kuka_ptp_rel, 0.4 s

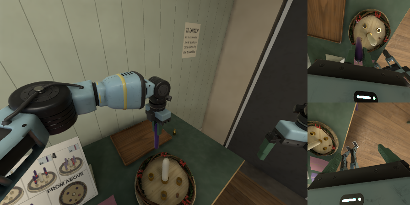R joints 118 80 -90 122 -77 104 -119, 327 -391 351, 0 0 -100, -30 -96 0, 110. L joints 113 3 -102 66 108 -86 9, 509 -15 301, -1 1 -100, -78 -62 0, 21. Torso joints 511. Base. Head 0 29. Camera 112 0 664, 88 0 -48, 0 -100 0

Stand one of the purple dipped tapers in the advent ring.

R: PTP_REL {A1 0.26, A2 0.08, A3 0.21, A4 0.08, A5 0.12, A6 0.17, A7 0.04}
L: PTP_REL {A1 -7.09, A2 -9.00, A3 -3.04, A4 -9.53, A5 -2.65, A6 4.66, A7 -3.71}
L: GRIP(0.0)
SET_torso({t1 -1.0})
